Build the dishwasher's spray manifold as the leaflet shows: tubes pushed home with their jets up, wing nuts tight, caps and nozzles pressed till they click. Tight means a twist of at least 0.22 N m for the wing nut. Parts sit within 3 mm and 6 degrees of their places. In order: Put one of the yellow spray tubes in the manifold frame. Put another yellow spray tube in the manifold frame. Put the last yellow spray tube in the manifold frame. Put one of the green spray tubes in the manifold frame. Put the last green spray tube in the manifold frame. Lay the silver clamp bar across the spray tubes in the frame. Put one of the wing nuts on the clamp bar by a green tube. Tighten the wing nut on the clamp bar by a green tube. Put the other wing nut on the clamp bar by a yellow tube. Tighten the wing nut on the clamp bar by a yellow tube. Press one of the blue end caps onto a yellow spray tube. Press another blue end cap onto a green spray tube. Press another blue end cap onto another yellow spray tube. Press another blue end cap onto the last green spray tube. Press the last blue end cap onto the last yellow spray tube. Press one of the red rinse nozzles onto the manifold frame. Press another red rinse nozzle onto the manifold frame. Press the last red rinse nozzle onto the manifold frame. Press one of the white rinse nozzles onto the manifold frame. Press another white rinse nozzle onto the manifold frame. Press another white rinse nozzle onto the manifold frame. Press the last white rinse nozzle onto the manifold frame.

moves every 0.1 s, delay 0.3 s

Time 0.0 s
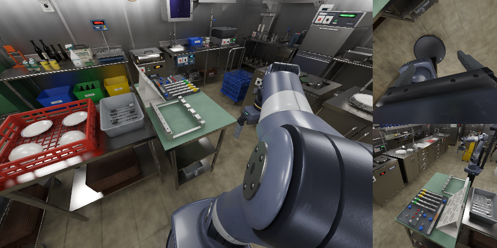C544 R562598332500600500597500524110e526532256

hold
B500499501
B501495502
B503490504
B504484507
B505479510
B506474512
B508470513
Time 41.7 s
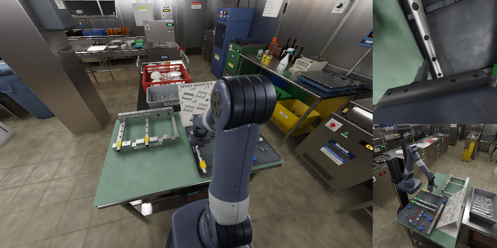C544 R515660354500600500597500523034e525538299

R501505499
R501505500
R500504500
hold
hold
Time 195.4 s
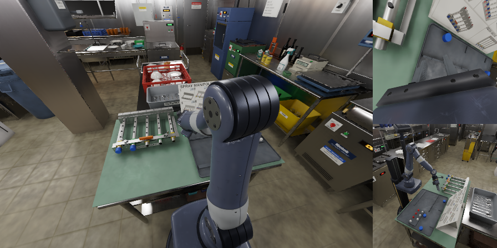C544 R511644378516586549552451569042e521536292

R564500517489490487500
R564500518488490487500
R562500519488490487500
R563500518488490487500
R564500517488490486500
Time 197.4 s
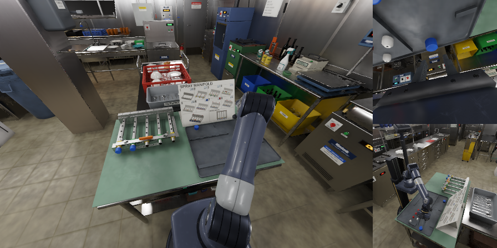C544 R616654409562577516475500597042e555565331

hold
hold
hold
hold
R499499499
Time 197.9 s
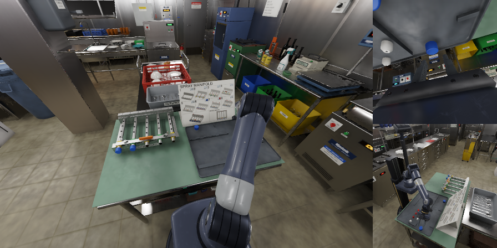C544 R616656409562577516475500597042e555566332

R498499498
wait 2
R500500499
R500508499
R500515499500499500500
R500517499
R500514499500500500500
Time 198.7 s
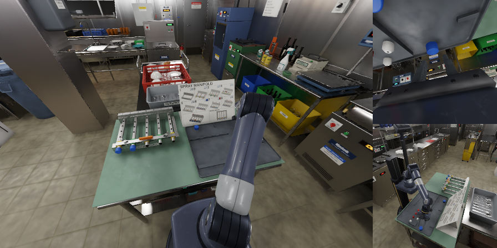C544 R616656409562577516475500597042e555566332

R499510499
R499506499
R500503499
hold
hold
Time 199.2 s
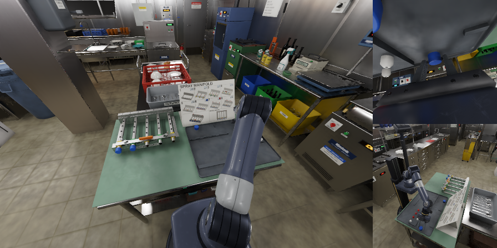C544 R616664409562577516475500597042e556570334

R500499499500500500460
R500499499500500500460
R499499499500500500461
hold
hold
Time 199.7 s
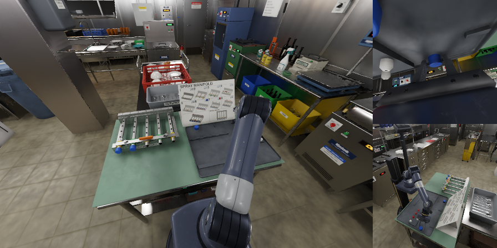C544 R616665409562577516475500597042e556570335

hold
R500487499
R500475499
R496465498501501501500
R490464496502502502500
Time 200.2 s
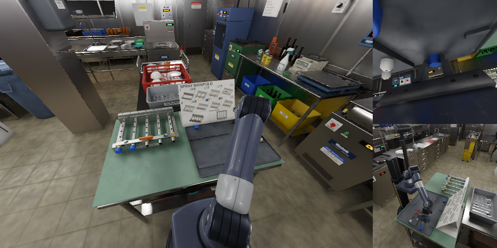C544 R616664409562577516475500597031e556570335

R480469492504503504500
R469479488507505506500
R456489486510508509500
R445496483511510512500
R439499481512511514500
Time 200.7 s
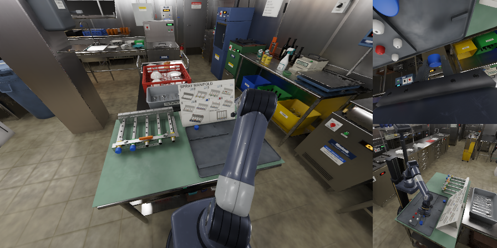C544 R610648407559579518478494597031e552561328

R437499481513511514500
R438499481513511514500
R437499481513511514500
R436498480514511514500
R437499480513511514500
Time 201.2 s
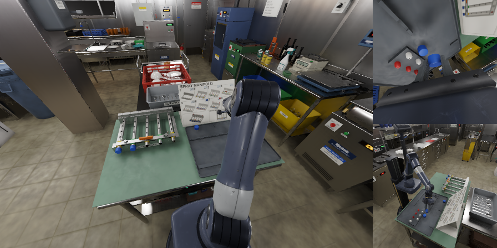C544 R579646397545585526501470595031e541548316

R436499480513511515500
R437499481512511515500
R437499480511511516500
R438500481510510516500
R437499481510510516500
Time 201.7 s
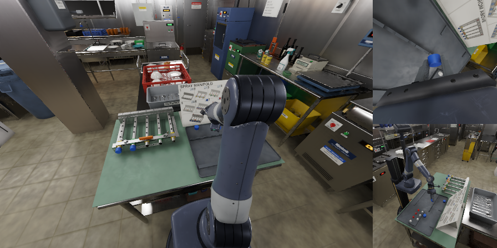C544 R545645386529587540531452582031e531539301

R436498480510511517500
R437498480508510518500
R436498480508510519500
R436498480507510519500
R436498481507510519500
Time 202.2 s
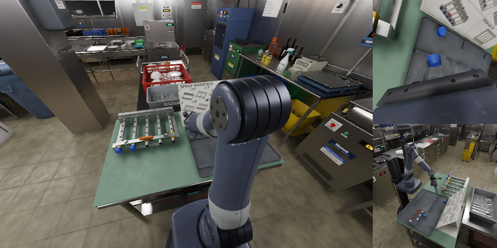C544 R512644375513584552560452563031e523535289

R437498481507509519500
R436498481507509519500
R437497481507510519500
R437497481507510519500
R440497482507509518500
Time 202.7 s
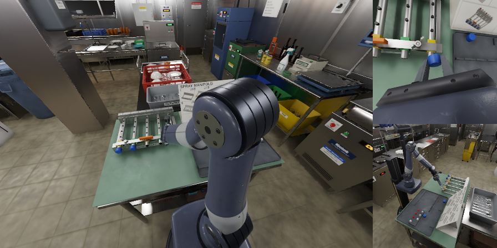C544 R477643364495578562584470544031e517534284

R448498484506507516500
R460501488505506513500
R472506492503504509500
R485510495502502505500
R496512498
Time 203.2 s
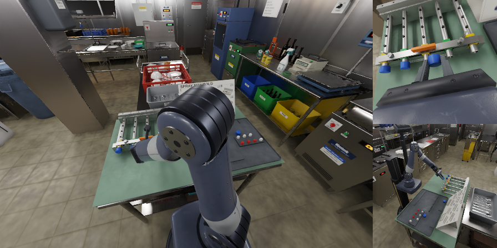C544 R447642354484567572596494527031e504537283

R501510500
R501507501
R501505501
R501504500
R501502500
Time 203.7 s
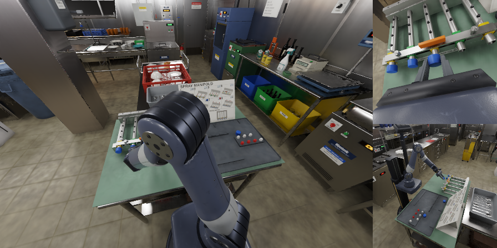C544 R441647352482564575597500524031e495541284

hold
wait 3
R502499500
R503499501
hold
hold
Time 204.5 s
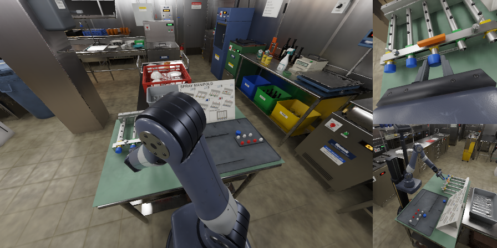C544 R441649352482564574597500524031e494542285

hold
R501501500
R501503500
R501505501
R501506501
R501506500
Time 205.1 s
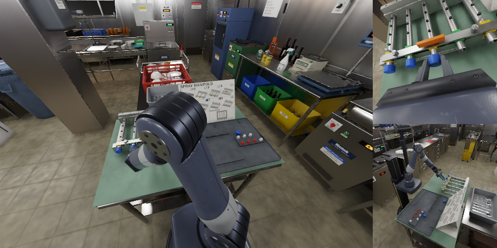C544 R441649353482564575597500524031e494542286

R501505500
R502504501
R502504501
R501505501
R501506501
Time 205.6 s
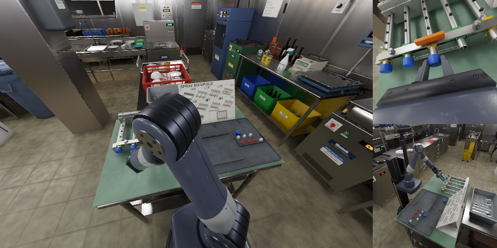C544 R441652353482564575597500524031e491543287

R501505502
R501504502
R500502504
R500501505
R500500505
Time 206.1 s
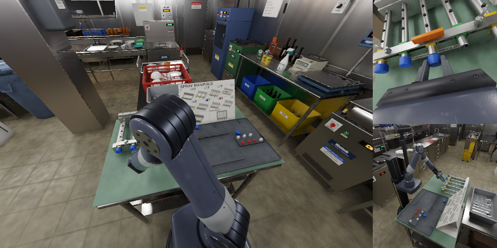C544 R441655354482564575597500524031e489545289

R500499505
R500499506
R500499506
R500499506
R500500506
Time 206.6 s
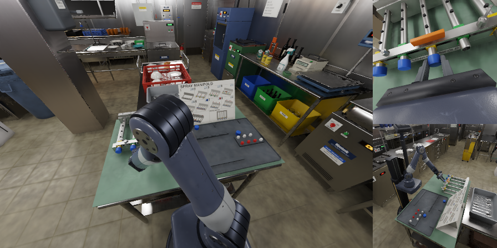C544 R441656356482564574597500524031e488546290

R501500505
hold
hold
R501500500500500500500
hold
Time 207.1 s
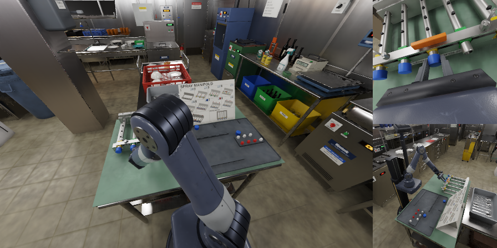C544 R440656359482564574597500524031e488546292

hold
hold
R501499500
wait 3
R501499500500500500515
R501499500500500500513
hold
hold
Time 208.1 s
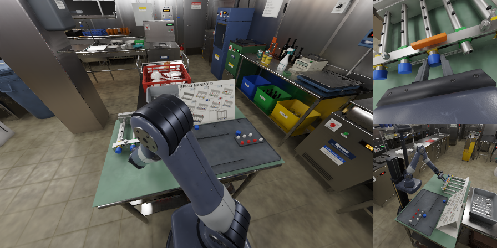C544 R440656359482565574597500524031e488546291

R501497499
R502488498
R503478497
R504472496
R505473497500502501503
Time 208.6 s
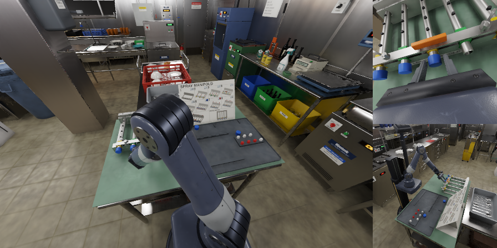C544 R440656359482565574597500524044e488546291

R512479500498506502500
R522486504495511504496
R537494508493518507500
R550499510491524510500
R559502511489528512500
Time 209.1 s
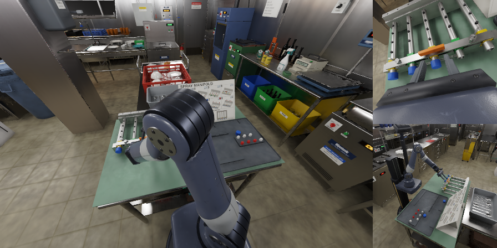C544 R443644357484565574598501520047e498540286

R563502512488531514500
R565502512488533515500
R564502511489533515500
R562502511490534517500
R560502512491534518500
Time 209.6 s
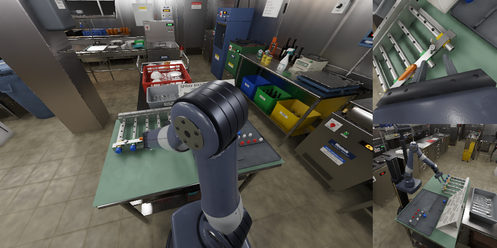C544 R469643363502577564594520473042e510536285

R559502512492534518500
R560501512494535518500
R558501512495535519500
R557502513496534520500
R559502515498534520500
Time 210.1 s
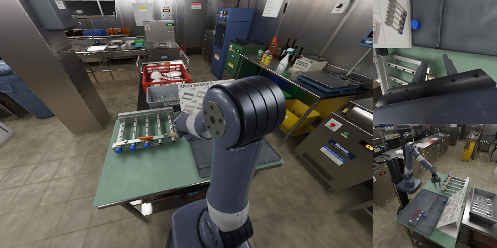C544 R502644370509590543549534420042e521534287

R559501515500534520500
R558501515502534521500
R560501515503534521500
R560501516504532521500
R559500516506530521500
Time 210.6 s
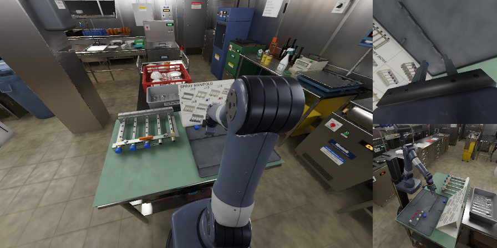C544 R533645378498594535478533408042e532536293

R560500517508530520500
R559499517508529519500
R552501516508525517500
R545503514507521515500
R531509509505515510500
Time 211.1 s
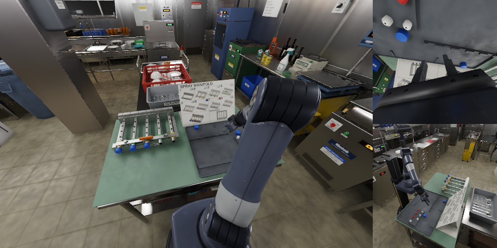C544 R566646388484586548420517443042e547541301

R518513505503509505500
R508516502502504502500
R502516500
R499512499
R498508499
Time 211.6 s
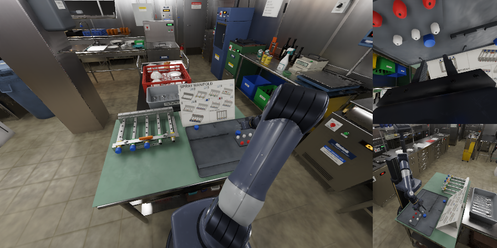C544 R586649394483577561403500474042e560547307

R499505500
R499505500
hold
hold
hold
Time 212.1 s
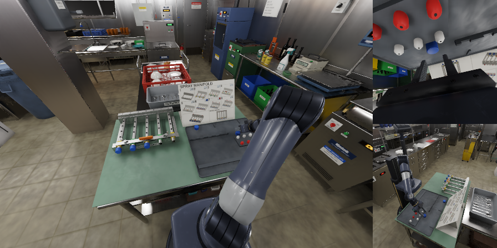C544 R587655395484577562403500475042e562550310

hold
hold
R499500499
hold
R499499499
R499499499
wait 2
R500505500
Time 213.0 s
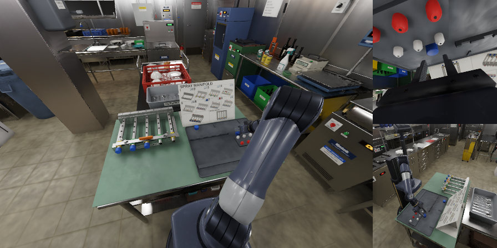C544 R586656395484577562403500475042e562550310

R500513500
R500516500
R500514500
R499511499
R499508499
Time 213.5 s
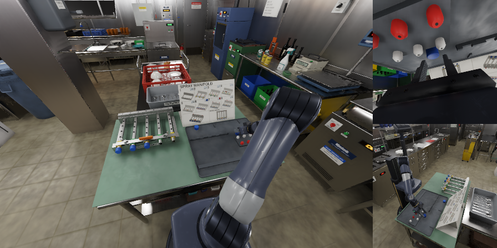C544 R586659395483577562403500475042e563551312

R500505500
hold
hold
R500499499500500499460
R500499499500500499460
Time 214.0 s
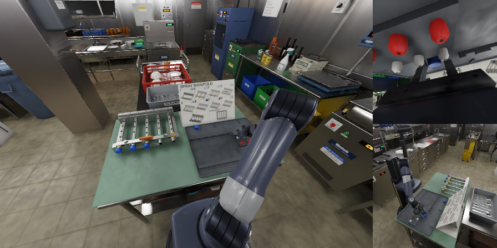C544 R586665395483577562403499475042e565554314

R499499499500500500461
hold
hold
hold
R500489500
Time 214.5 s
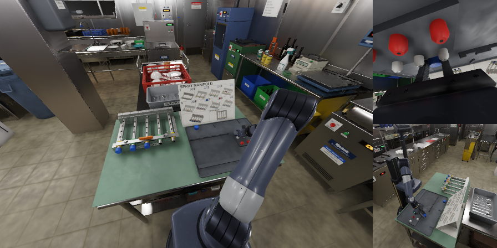C544 R586665395484577562403500475031e565554314

R500477500
R497466498499499499500
R491462496499496497500
R482468494497491493500
R472479490495486488500
R460490487492479483500
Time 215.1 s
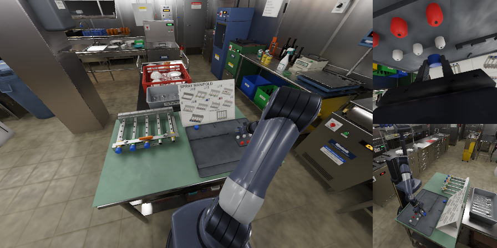C544 R586659395484577562403500475031e562550310

R451497483490474480500
R446499482491471477500
R446499482492470477500
R447499482493470477500
R449500482495469477500
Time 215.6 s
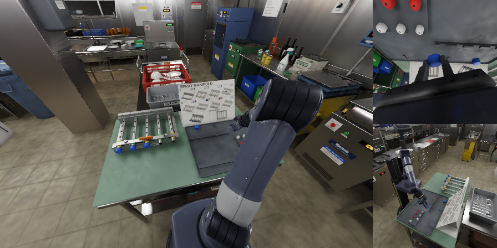C544 R568647388488587548419519445031e548541302

R451499484497468478500
R451498486499468478500
R452498486500468478500
R452498486501467479500
R451497488503467480500
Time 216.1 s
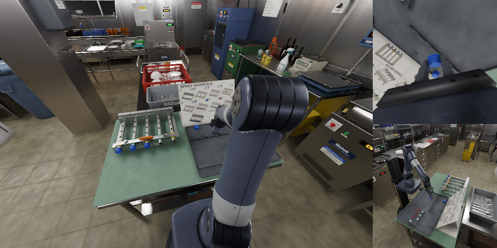C544 R540646379505593537477537410031e533536294

R450497488504466480500
R449496488505465481500
R449496488505465482500
R448496487507466483500
R445496487508465483500
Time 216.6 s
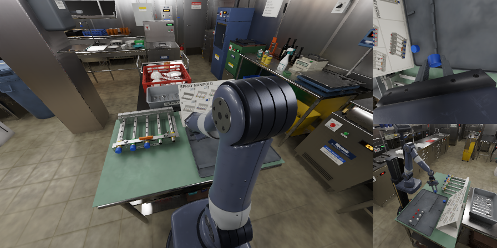C544 R516645372515587546540537416031e523534287

R445497487509465484500
R444497486509465485500
R447498487509467487500
R452499489508470489500
R463503491507477492500
